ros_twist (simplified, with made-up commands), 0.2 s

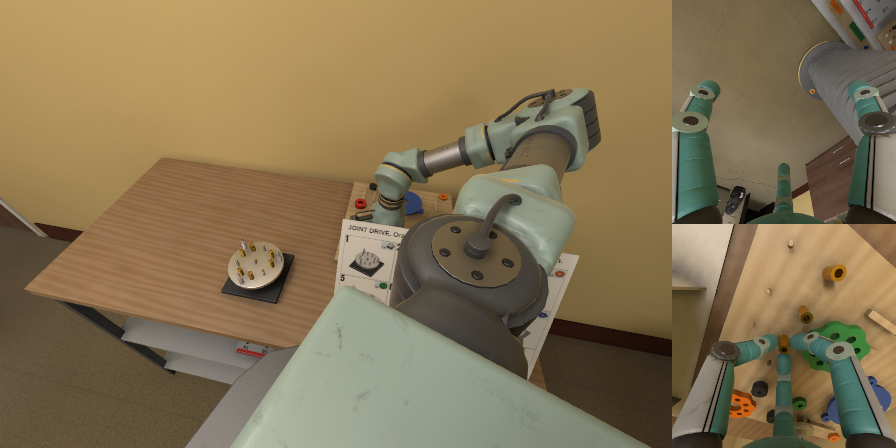R 217 -561 45, 0 0 -100, 34 -94 0, 18, tips 0 -17 146, 14 9 146, -15 9 147. L 346 291 429, 0 0 -100, 0 -100 0, 142, tips 0 82 147, 71 -41 147, -71 -41 147. Base. Head -58 48. Camera 65 -68 672, 35 -57 -74, -85 -53 0

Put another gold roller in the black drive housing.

right_twist: {linear: {x: 0.000, y: 0.000, z: 0.000}, angular: {x: 0.00, y: 0.00, z: 0.00}}
right_gripper: {position: 0.011}
right_thumb: {thumb_x: 0.000, thumb_y: 0.017, thumb_z: 0.000}
right_index: {index_x: -0.020, index_y: -0.011, index_z: 0.000}
right_middle: {middle_x: 0.024, middle_y: -0.015, middle_z: -0.005}
left_twist: {linear: {x: 0.000, y: 0.000, z: 0.000}, angular: {x: 0.00, y: 0.00, z: 0.00}}
left_gripper: {position: 0.142}
left_thumb: {thumb_x: 0.000, thumb_y: 0.000, thumb_z: 0.000}
left_index: {index_x: 0.000, index_y: 0.000, index_z: 0.000}
left_middle: {middle_x: 0.000, middle_y: 0.000, middle_z: 0.000}
cmd_vel: {linear: {x: 0.000, y: 0.000}, angular: {z: 0.00}}
head: {pan: 0.00, tilt: 0.00}
